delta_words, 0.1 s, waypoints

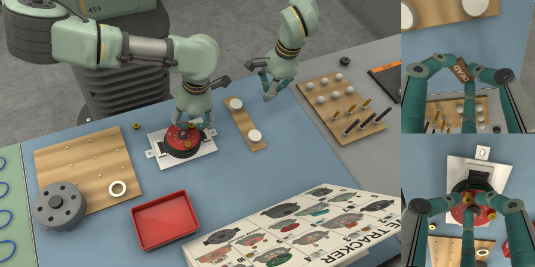R 30 646 419, 0 100 0, 4 0 -100, 23, tips 0 -20 146, 17 10 146, -17 10 146. L 255 640 538, 0 100 0, -70 1 72, 27, tips 0 7 146, 27 -12 148, -26 -11 148. Base. Camera 721, 7 86 51, 100 -8 0

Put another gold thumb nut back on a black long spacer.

R right 1 down 8 near 1 ccw 47 close 1t500500500i500500500m500500500 L left 1 tipaway 0 close 15t501498499i479505493m521505492 B500500500
